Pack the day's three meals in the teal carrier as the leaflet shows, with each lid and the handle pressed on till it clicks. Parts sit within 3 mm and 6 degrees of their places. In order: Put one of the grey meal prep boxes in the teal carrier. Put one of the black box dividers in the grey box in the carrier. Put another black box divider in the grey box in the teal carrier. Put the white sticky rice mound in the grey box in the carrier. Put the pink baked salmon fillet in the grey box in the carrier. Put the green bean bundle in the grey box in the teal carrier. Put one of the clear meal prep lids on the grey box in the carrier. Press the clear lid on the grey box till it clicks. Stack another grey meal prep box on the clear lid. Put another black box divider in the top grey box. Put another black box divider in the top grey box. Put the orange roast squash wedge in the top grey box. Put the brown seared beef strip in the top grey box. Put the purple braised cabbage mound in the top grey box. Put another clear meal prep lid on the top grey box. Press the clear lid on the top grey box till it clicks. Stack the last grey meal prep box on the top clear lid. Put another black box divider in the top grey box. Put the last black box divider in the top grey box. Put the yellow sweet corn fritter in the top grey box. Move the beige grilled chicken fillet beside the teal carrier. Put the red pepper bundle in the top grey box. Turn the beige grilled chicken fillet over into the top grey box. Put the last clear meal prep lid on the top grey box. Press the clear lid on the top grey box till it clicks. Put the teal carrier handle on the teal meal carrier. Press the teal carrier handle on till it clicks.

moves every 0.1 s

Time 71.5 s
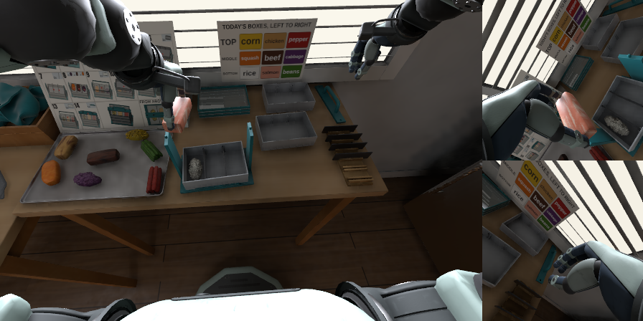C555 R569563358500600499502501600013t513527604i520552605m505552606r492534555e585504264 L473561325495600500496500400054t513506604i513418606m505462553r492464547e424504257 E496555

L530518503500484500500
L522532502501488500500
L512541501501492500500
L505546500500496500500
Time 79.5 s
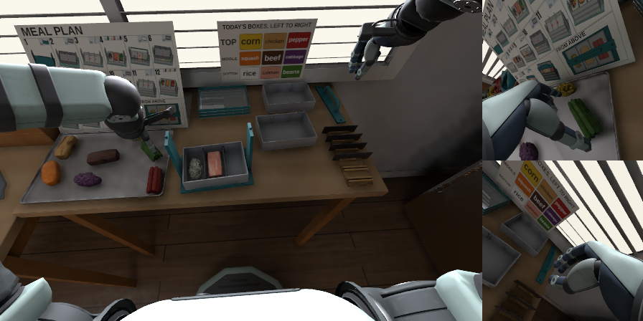C555 R569563357500600499502501600013t513527604i520552605m505552606r492534555e585504263 L433606340504600504571500429060t513510603i513413604m505463562r492466555e419520276 E496555

L501515498
L501518498500501500500e498512509
L500516498t500494501i500502500
L500510499t500491501i500505501
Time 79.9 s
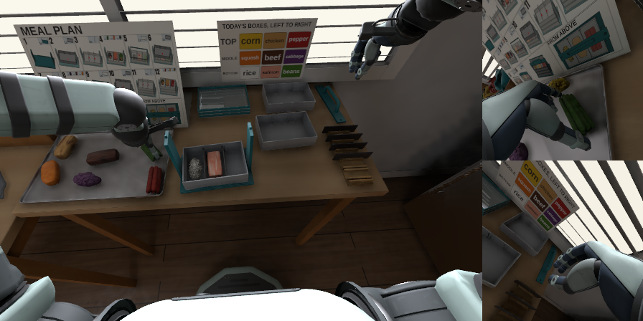C555 R569563357500600499502501600013t513527604i520552605m505552606r492534555e585504263 L434613339504600503570500429056t513507604i513415605m505463562r492466555e419524279 E496555

L500504499t500491501i500505501
L500501499t500498501i500499500
Lt500493502i500503501m500500499
Lt500488502i500509502m500500497r500500497
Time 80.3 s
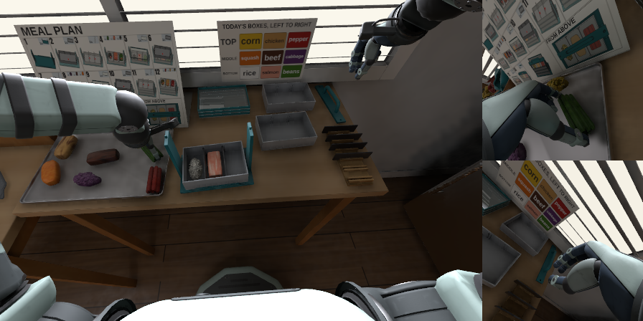C555 R569563357500600499502501600013t513527604i520552605m505552606r492534556e585504263 L434614340504600504570500429052t513505605i513417606m505463562r492466555e419524280 E496555

Lt500485501i500513502
Lt500486501m500500497
Lm500500497r500500498
Lr500500498
Lm500500497r500500498
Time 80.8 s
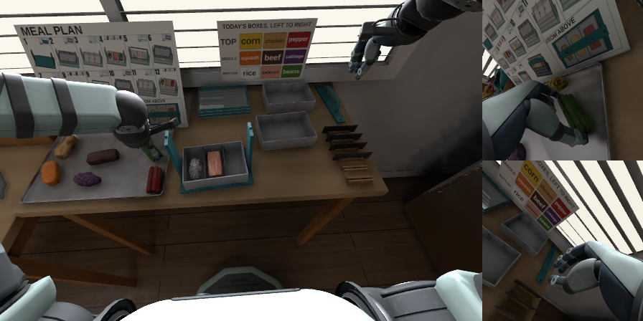C555 R569563357500600499502501600013t513527604i520552605m505552606r492534555e585504263 L434614340504600504570500429050t513503604i512418606m505463557r492466551e419524280 E496555

L500494499
L500485499m500500498r500500498
L502472500m500500498
L506461500500501500500
